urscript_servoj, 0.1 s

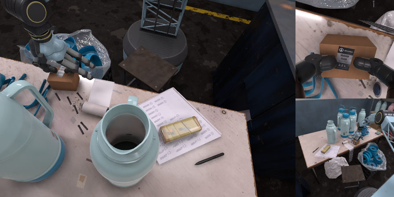R joints 25 67 4 61 -5 53 -123, 854 -344 673, -1 0 -100, -21 98 0, 27, tips 0 -26 158, 30 124 157, 0 25 160, -30 124 157. Torso joints 405. Camera 1231 33 1237, -52 0 -85, -19 97 12
servoj([0.4433, 1.1735, 0.0705, 1.0591, -0.0817, 0.9179, -2.1468])
rq_move(209)
set_thumb([0.000, -0.026, 0.158])
set_index([0.030, 0.124, 0.157])
set_middle([0.000, 0.025, 0.160])
set_ring([-0.030, 0.124, 0.157])
set_torso([0.405])

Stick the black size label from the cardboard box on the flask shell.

servoj([0.4437, 1.1815, 0.0718, 1.0551, -0.0832, 0.9152, -2.1505])
rq_move(203)
set_thumb([0.000, -0.029, 0.158])
set_index([0.030, 0.125, 0.157])
set_middle([0.000, 0.026, 0.160])
